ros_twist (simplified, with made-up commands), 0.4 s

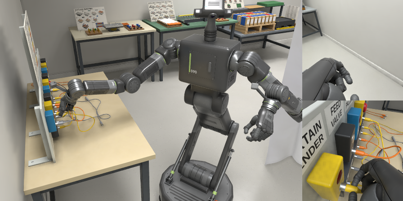R 628 -515 165, 47 -20 -86, -60 -79 -15, 1, tips 16 35 105, 19 58 108, 6 45 62, -10 43 56, -22 42 51. L 364 356 235, 29 -48 -82, -86 -50 -1, 11, tips 17 -28 107, 17 -66 108, 7 -43 74, -10 -41 66, -21 -40 59. Base. Camera 1275 562 880, -70 -52 -48, -59 81 -2

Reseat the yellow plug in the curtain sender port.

right_twist: {linear: {x: 0.002, y: -0.003, z: -0.003}, angular: {x: 0.00, y: 0.00, z: 0.00}}
right_gripper: {position: 0.000}
right_thumb: {thumb_x: 0.003, thumb_y: 0.002, thumb_z: -0.001}
right_index: {index_x: 0.002, index_y: -0.001, index_z: -0.003}
right_middle: {middle_x: 0.000, middle_y: 0.000, middle_z: 0.000}
right_ring: {ring_x: 0.000, ring_y: 0.000, ring_z: 0.000}
right_little: {little_x: 0.000, little_y: 0.000, little_z: 0.000}
left_twist: {linear: {x: -0.001, y: 0.000, z: 0.000}, angular: {x: 0.00, y: 0.00, z: 0.00}}
left_gripper: {position: 0.012}
left_thumb: {thumb_x: 0.000, thumb_y: 0.000, thumb_z: 0.000}
left_index: {index_x: 0.000, index_y: 0.000, index_z: 0.000}
left_middle: {middle_x: 0.000, middle_y: 0.000, middle_z: 0.000}
left_ring: {ring_x: 0.000, ring_y: 0.000, ring_z: 0.000}
left_little: {little_x: 0.000, little_y: 0.000, little_z: 0.000}
cmd_vel: {linear: {x: 0.000, y: 0.000}, angular: {z: 0.000}}
